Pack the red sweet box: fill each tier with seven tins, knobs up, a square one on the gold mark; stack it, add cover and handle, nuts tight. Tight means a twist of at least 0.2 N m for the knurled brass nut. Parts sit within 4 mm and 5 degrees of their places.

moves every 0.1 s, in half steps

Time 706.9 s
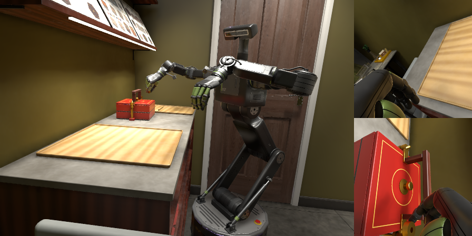C512 R451545645463587533433500426011t516529624i516566625m506545563r490542556l479541551e529513710 L521541472484598485574522564025t515473624i521434625m504433626r488434622l473431609e617513462

R507496428e450478471
R505496426
R502498424498502500500
R501500427
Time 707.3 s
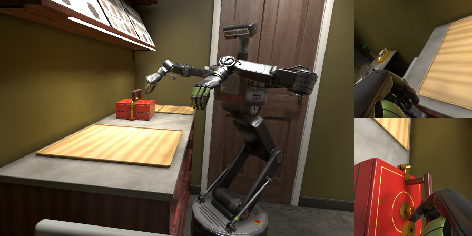C512 R452545631463587533433500426011t516529624i516566625m506545563r490542556l479541551e517509702 L521541472484598485574521564025t515473624i521434625m504433626r488434622l473431609e617512462

R499496431e451468452
R496496436500500502500e457454453
R489494441
R486498444500502500500
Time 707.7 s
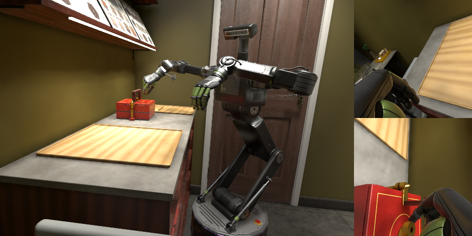C512 R449545615463587534432499427011t516529624i516566625m506545563r490542556l479541551e507501692 L521541472484598485574522564025t515473624i521434625m504433626r488434622l473431609e617512462

R481498442
R479500443
R477500443
R476500449
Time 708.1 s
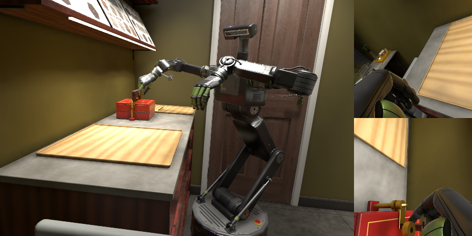C512 R444545602464587534432500427011t516529624i516566625m506545563r490542556l479541551e499498680 L521541472484598485574521564025t515473624i521434625m504433626r488434622l473431609e617512462

R476500456
R477502466
R481500475500502502500
R483500485
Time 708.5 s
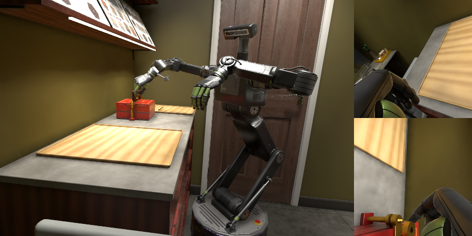C512 R440546596464587534431500428011t516529624i516566625m506545563r490542556l479541551e495498671 L521541472484598485574521564025t515473624i521434625m504433626r488434622l473431609e617512462

R484502493e495494485
R485504497498500500500
R483502497498502500500
R483504495
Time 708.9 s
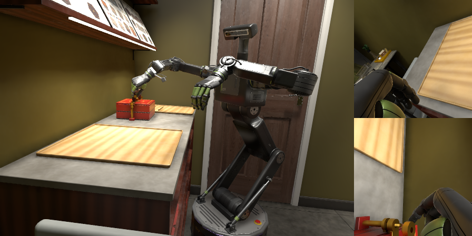C512 R435547594464587534430499428011t516529624i516566625m506545563r490542556l479541551e494497669 L521541472484598485573522564025t515473624i521434625m504433626r488434622l473431609e617512462

R483506497
R486506499
R488504500
R492502499500502500500
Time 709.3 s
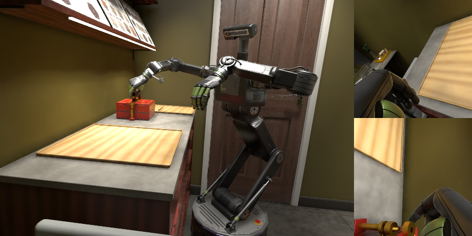C512 R432549594464587534430499429011t516529624i516566625m506545563r490542556l479541551e493498667 L521541472484598485574521564025t515473624i521434625m504433626r488434622l473431609e617512462

R496500501
hold
R500498502
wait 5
R501500504
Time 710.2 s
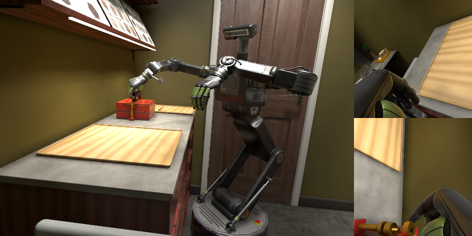C512 R431549594464587535430500429011t516529624i516566625m506545563r490542556l479541551e492498666 L521541472484598485574521564025t515473624i521434625m504433626r488434622l473431609e617512462

hold
hold
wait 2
R502500502
R500502502
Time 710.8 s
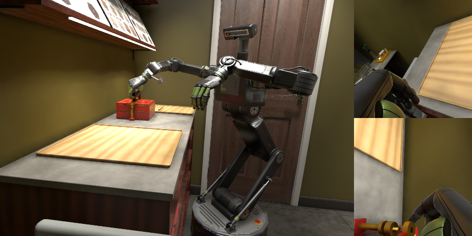C512 R431550594464587535430500429011t516529624i516566625m506545563r490542556l479541551e492498666 L521541472484598485574521564025t515473624i521434625m504433626r488434622l473431609e617512462

R498504502
R498506502
R500508502
R502506502
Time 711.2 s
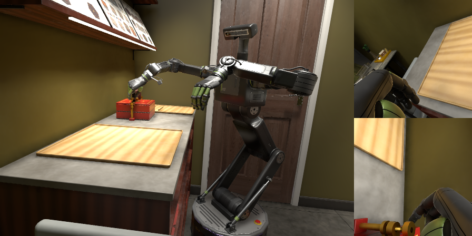C512 R431552594465587535429500429011t516529624i516566625m506545563r490542556l479541551e492499666 L521541472484598485574521564025t515473624i521434625m504433626r488434622l473431609e617512462

R502504502
R502502502
R502502502
hold
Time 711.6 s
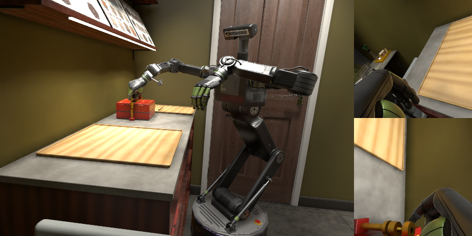C512 R431552594465587535429500429011t515529624i516565625m506545563r490542556l479541551e492500666 L521541472484598485574521564025t515473624i521434625m504433626r488434622l473431609e617512462

R500500502
R500500502
hold
R502500502
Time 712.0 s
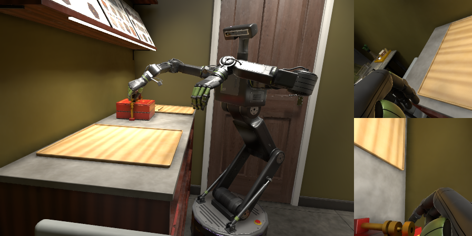C512 R431553594464587535429500429011t515529624i516565625m506545563r490542556l479541551e492500666 L521541472484598485574521564025t515473624i521434625m504433626r488434622l473431609e617512462

R502502502
hold
R500500502
R500500500
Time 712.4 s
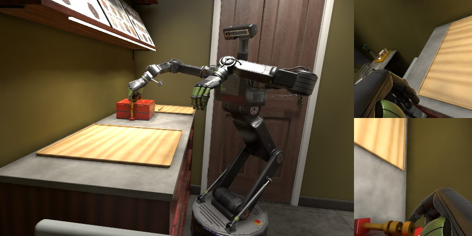C512 R431554594465587535429500429011t515529624i516565625m506545563r490542556l479541551e492500666 L521541472484598485574521564025t515473624i521434625m504433626r488434622l473431609e617512462

hold
R502498502
Rt501511497i500491498r499501499l500500499
hold
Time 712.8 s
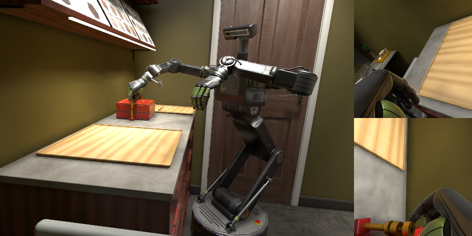C512 R431554594465587535430500429011t516529624i515566625m506545563r490543556l478542551e492500666 L521541472484598485574521564025t515473624i521434625m504433626r488434622l473431609e617512462

hold
hold
hold
hold
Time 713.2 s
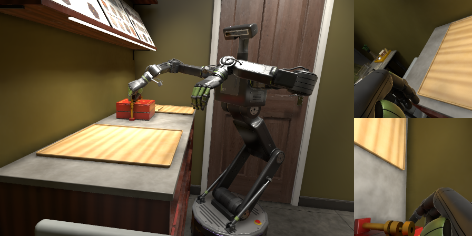C512 R431554594465587535429500429011t516530624i515566625m506545563r490543556l478542551e492500666 L521541472484598485574521564025t515473624i521434625m504433626r488434622l473431609e617512462

hold
R500498502
R500500502
hold
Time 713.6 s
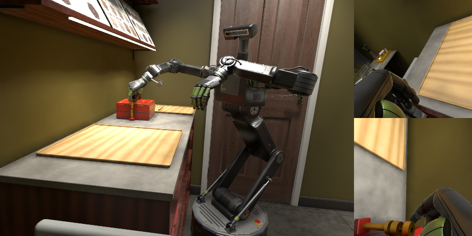C512 R431554594464587535430500429011t516530624i515566625m506545563r490543556l478542551e492500666 L521541472484598485574521564025t515473624i521434625m504433626r488434622l473431609e617512462

R500500502t499509497i502490497
R500502502
hold
R500502502
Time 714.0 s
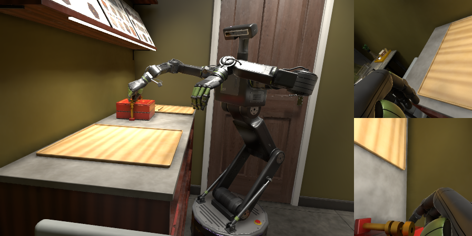C512 R431554594464587535430500429011t516529624i516565625m506545563r490543556l478542551e492501666 L521541472484598485574521564025t515473624i521434625m504433626r488434622l473431609e617512462

hold
R502500502
R500500502
R500500502
R500500502
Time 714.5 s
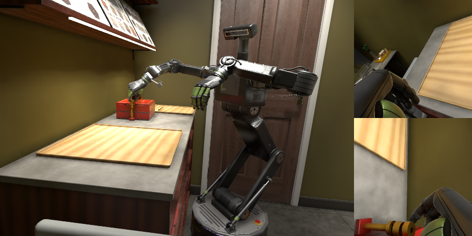C512 R431555594464587535430500429011t516529624i516565625m506545563r490543556l478542551e492501666 L521541472484598485574521564025t515473624i521434625m504433626r488434622l473431609e617512462

R500502502
hold
R500498502
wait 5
Rt500508498i501494499
Rt500502500i500498500
Rt500499500i500501500
Rt500496500i500503500
Rt500494500i500505500m500500501
Rt500493500i500507500m500499505r500499502l500499501
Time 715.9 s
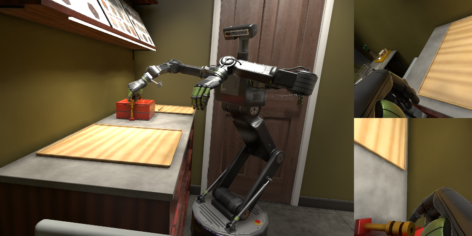C512 R430555594464587535429500429017t515525624i516568625m506545563r490543556l478542551e492501666 L521541472484598485574521564025t515473624i521434625m504433626r488434622l473431609e617512462

Rt500496500i500504500m500498507r500498506l501498505
Rm500498508r500498505l500499504
Rm500500506r500499507l501499506
R504494499m500501504r500499505 L500498502
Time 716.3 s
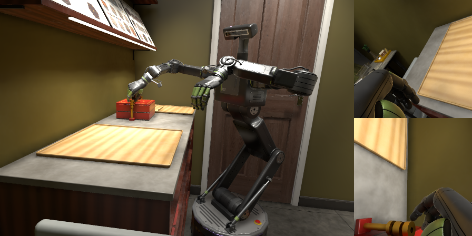C512 R431555594464587535429500429022t515521624i516572625m506543571r490541562l478540555e492501666 L521541472484598485574521564025t515473624i521434625m504433626r488434622l473431609e617512462

R504492499i500501500l501499504 L498498502500502500500
R506486497m500500502l500500502 L495498505
R507484495r500500501 L491498506500504500500
R507482495 L489498508500506498500
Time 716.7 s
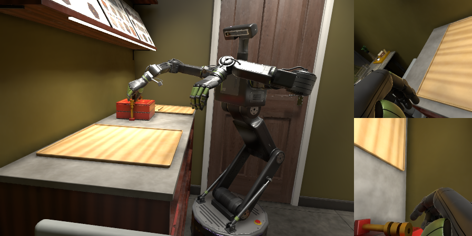C512 R431553593464587535430499429022t515521624i516573625m506543574r490540565l479539559e492500666 L519541473484598486575521563025t515473624i521434625m504433626r488434622l473431609e616512462

R510484498 L487498508502506498500
R513484502 L483498509502506498500
R517482505500502500500 L479498510500508498500
R523482506498504498500 L477498510500510498500
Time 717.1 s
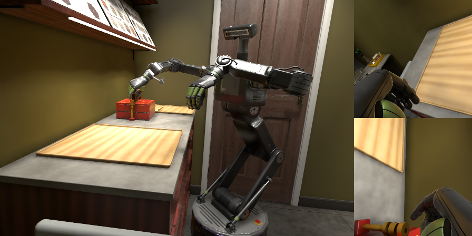C512 R433550593464587535429500429022t515521624i516573625m506543574r490540566l479539559e492499667 L516541474485598487578519560025t515473624i521434625m504433626r488434622l473431609e612512463

R528482507497504496500 L478498512502510498500
R532482510497504496500 L476500513502512498500
R531484515495506495500 L474500513502512498500
R528486517495506495500 L472498513502512498500
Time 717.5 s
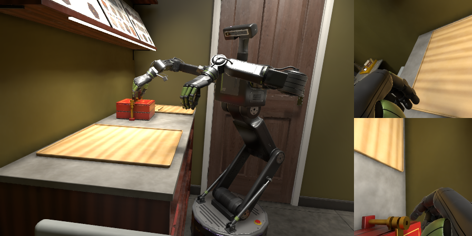C512 R439547595467588534427499432022t515521624i516573625m506543574r490540566l479539559e494498670 L511542477486598489583517553025t515473624i521434625m504433626r488434622l473431609e607513463

R526488520495506495500 L470498516502512498500
R523492526495508495500 L468498516500514498500
R521492535493510495500 L466500516499514496500
R521492547493512493500 L466500516501514496500
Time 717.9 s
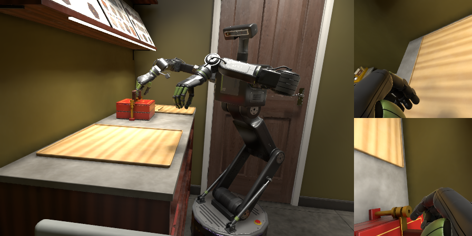C512 R445545600473591531423499436022t515521624i516573625m506543574r490540566l479539559e497498676 L503542480489599491589514544025t515473624i521434625m504433626r488434622l473431609e601513464

R523492559492514491500e527502548 L466498516502514498500
R523494567490516492500 L466498516502514498500
R521494571489516494500 L466500516502514498500
R517494572489516494500 L466500516501514496500
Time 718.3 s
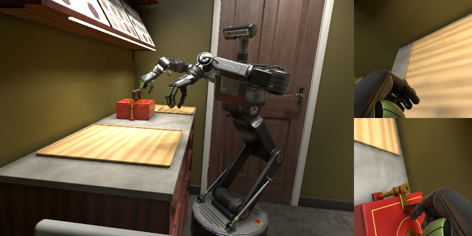C512 R450544614481595527416499445022t515521624i516573625m506543574r490540566l479539559e504501688 L495542484490599493593511534025t515473624i521434625m504433626r488434622l473431609e594513466

R513496573490516492500 L466500514501514496500
R509498572490516492500 L466498514502514498500
R503496573488518492500 L466500514502514498500e466494512
R500496575486520492500 L468500514502514498500
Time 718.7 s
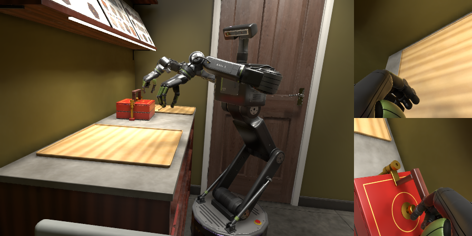C512 R452544629490597521410500456022t515521624i516573625m506543574r490540566l479539559e513505699 L487543488493600496597508524025t515473624i521434625m504433626r488434622l473431609e586512468

R498498578485522495500 L468498514502514498500
R496500578485522495500 L470500516501514496500
R493498572487520494500 L470498514502512498500
R491498563489516496500 L472500511502512498500
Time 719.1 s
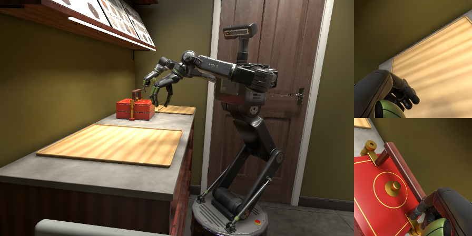C512 R450544646497599510404500471022t515521624i516573625m506543574r490540566l479539559e523510707 L480543491495600497599505514025t515473624i521434625m504433626r488434622l473431609e579512472

R489498553491514498500 L473500509502512498500
R487498541494514499500 L476500511500510498500
R486498535496512499500 L477500510500510498500
R483498532496510499500 L481500510502510498500
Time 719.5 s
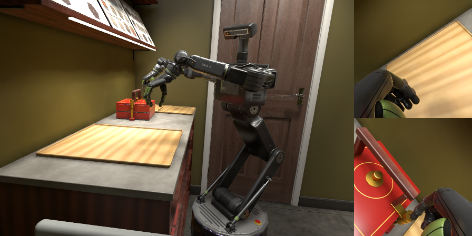C512 R447544655499600505402500481022t515521624i516573625m506543574r490540566l479539559e527511709 L474543494498600498600502506025t515473624i521434625m504433626r488434622l473431609e573512475

R479500530496510499500 L483498507502508500500
R479500528496510501500 L485498507500506500500
R478498524496508501500 L487498506500506498500
R479498520496506501500 L489498506500506498500
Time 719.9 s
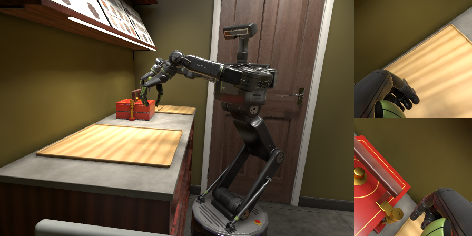C512 R442545662500600502401500488022t515521624i516573625m506543574r490540566l479539559e527511709 L470544495499600499600501500025t515473624i521434625m504433626r488434622l473431609e568511478

R483498515498506500500 L492498503500504500500
R490496512498504500500 L496498503
R495496507 L500498500502502500500
R500496502500502502500
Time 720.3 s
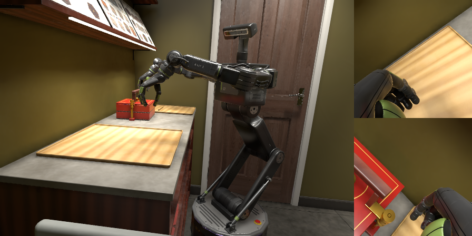C512 R439545664500600500400500490022t515521624i516573625m506543574r490540566l479539559e527511708 L469544496499600499600501498025t515473624i521434625m504433626r488434622l473431609e567511480

L504498499500500500500
hold
R502498500
hold
hold
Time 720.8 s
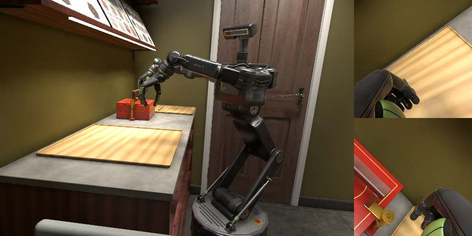C512 R438545664500600500400500491022t515521624i516573625m506543574r490540566l479539559e526511708 L469544496500600499600500498025t515473624i521434625m504433626r488434622l473431609e567511480

R504496497 L504498497
L503498495
R504496497
hold
hold
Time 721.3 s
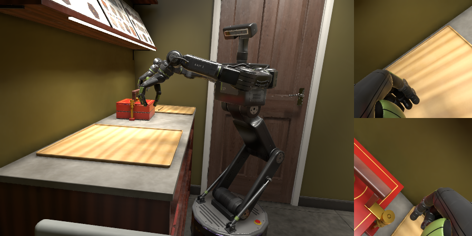C512 R439545664500600500400500491022t515521624i516573625m506543574r490540566l479539559e526511708 L469544496500600499600500498025t515473624i521434625m504433626r488434622l473431609e567511480

hold
Lt500501501i500497501m500501499
Lt500510502i499487502m501510492r500505497l500502500
Lt500524502i497474502m501519476r501521482l503515494
Lt500533499i495470499m502519462r502527464l507529477
Lt500529497i497475496m500511462r502520455l506527458
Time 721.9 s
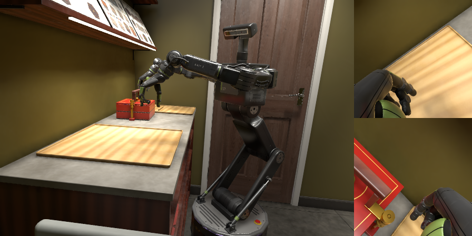C512 R439545664500600500400500491022t515521624i516573625m506543574r490540566l479539559e526511708 L469544496500600499600500498049t515494627i520411628m505451602r489454603l476448602e567511480

Li496484496m500504476r501505467l503513459
Lt500508498m501502488r500499481l500501475
Li498497499m501501494r500498494l500499493
Lr500499497l500500498
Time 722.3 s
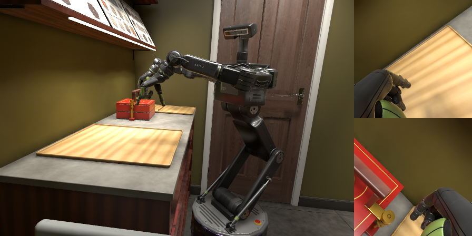C512 R439545664500600500400500491022t515521624i516573625m506543574r490540566l479539559e526511708 L469544496500600499600500498072t515512623i516394624m506456576r490460568l479461562e567511480

Lr500500498l500500498
R501496496 B500500499
R501496492500498500500 B500500497
R498498488 B500500495
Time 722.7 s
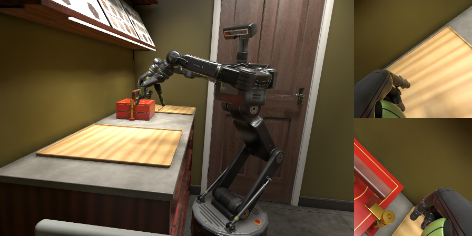C512 R439545664500600500400500491022t515521624i516573625m506543574r490540566l479539559e526511708 L468544496500600499600500497072t515512623i515394624m506456574r490460567l479461560e566511480

R497498484500498500500 B500500494
R497498482500496500500 B500500493
R494496479500496500500 B500500491
R491496475500496500500 B500500489
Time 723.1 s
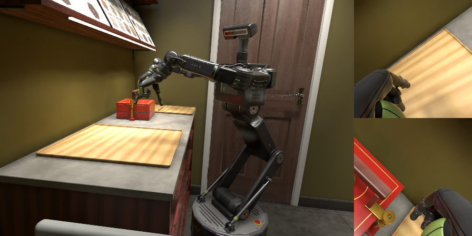C512 R438545664500600500400500491022t515521624i516573625m506543574r490540566l479539559e526510708 L466544500500600499600500495072t515512623i515394624m506456574r490460566l479461560e564511480

R491496471500496500500 B500500488
R490498467500494500500 B500500486
R489498463500494500500 B500500485
R489496461500494500500 B500500484
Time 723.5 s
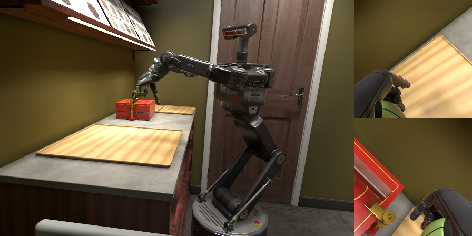C512 R438545664501600500400501491022t515521624i516573625m506543574r490540566l479539559e526508708 L462544505500600499600500491072t515512623i515394624m506456574r490460566l479461560e559511482

R488496459500492502500 B500500483
R486496458500492502500 B500500481
R485496454500492500500e471484477 B500500480
R483496450498492500500 B500500480
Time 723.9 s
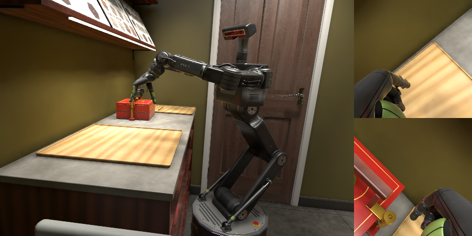C512 R438545664500600500400500491022t515521624i516573625m506543574r490540566l479539559e527506709 L457544513500600499599500485072t515512623i515394624m506456574r490460566l479461560e553512484

R483496450500492502500 B500500479
R484498448500492500500 B500500478
R482498448500490500500 B500500477
R482498446500490500500 B500500476
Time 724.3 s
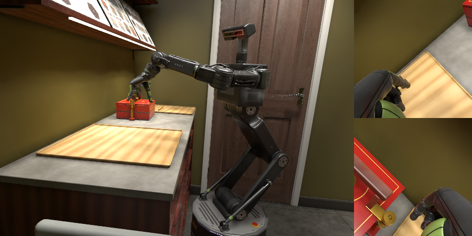C512 R438545663500600500400500490022t515521624i516573625m506543574r490540566l479539559e527504708 L452544523499600499598500479072t515512623i515394624m506456574r490460566l479461560e546512488

R482496444500490500500 B500500476
R481496442500490502500 B500500476
R479496443500490502500 B500500476
R479496443500490500500e465486466 B500500475
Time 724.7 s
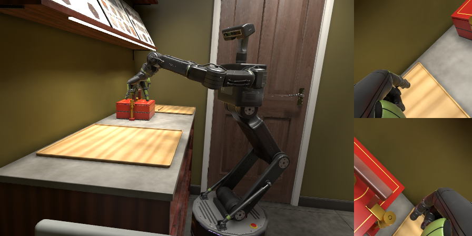C512 R438545663500600500400500490022t515521624i516573625m506543574r490540566l479539559e528502707 L447544534499600499596500472072t515512623i515394624m506456574r490460566l479461560e538512492

R481496442500490500500e465486466 Le500494500 B500500475
R481496442498490502500e466490468 B500500475
R481498442498490502500 B500500476
R482498444500492500500 B500500476
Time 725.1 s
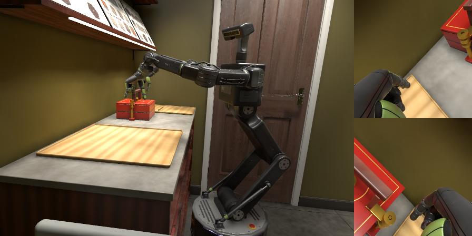C512 R438545663500600500400500490022t515521624i516573625m506543574r490540566l479539559e529499706 L443544546499600499593500464072t515512623i515394624m506456574r490460566l479461560e531510497

R482498444500492500500 B500500476
R482496444500490500500 B500500476
R482496446500490500500 B500500477
R482496448500492502500 B500500478
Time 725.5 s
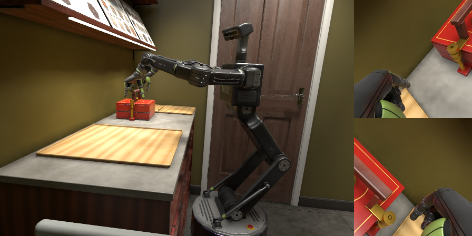C512 R438545663501600500400501490022t515521624i516573625m506543574r490540566l479539559e530499704 L440544557499600499591500458072t515512623i515394624m506456574r490460566l479461560e524511502

R483498450500492502500 B500500479
R485498452500492500500 B500500479
R485498454500492500500 B500500480
R486496456500492500500e476494468 B500500482
